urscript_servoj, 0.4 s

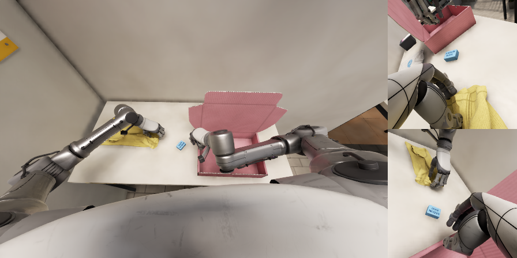R joints 32 44 -84 139 0 -81 70, 386 -61 118, 1 0 -100, 87 50 1, 22, tips 15 31 134, 25 69 135, 7 70 135, -11 70 131. L joints 28 43 -46 103 75 -69 -53, 515 180 24, 1 7 -100, 14 99 7, 42, tips 14 -22 134, 24 -79 135, 6 -80 135, -12 -80 131. Torso joints 841. Base. Camera 122 -8 724, 51 -7 -86, -13 -99 0
servoj([0.5586, 0.7654, -1.4703, 2.4275, -0.0083, -1.4084, 1.2226]) # right
rq_move(202) # right
set_thumb([0.015, 0.031, 0.134]) # right
set_index([0.025, 0.069, 0.135]) # right
set_middle([0.007, 0.070, 0.135]) # right
set_ring([-0.011, 0.070, 0.131]) # right
servoj([0.4837, 0.7494, -0.7989, 1.8000, 1.3141, -1.2058, -0.9310]) # left
rq_move(153) # left
set_thumb([0.014, -0.022, 0.134]) # left
set_index([0.024, -0.079, 0.135]) # left
set_middle([0.006, -0.080, 0.135]) # left
set_ring([-0.012, -0.080, 0.131]) # left
set_torso([0.841])
set_base([0.000, 0.000, 0.0000])

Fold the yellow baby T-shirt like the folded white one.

set_thumb([0.016, 0.031, 0.135]) # right
servoj([0.4802, 0.7417, -0.8040, 1.7820, 1.3105, -1.1973, -0.9452]) # left
rq_move(152) # left
set_index([0.024, -0.080, 0.135]) # left
set_base([0.000, 0.000, 0.0003])
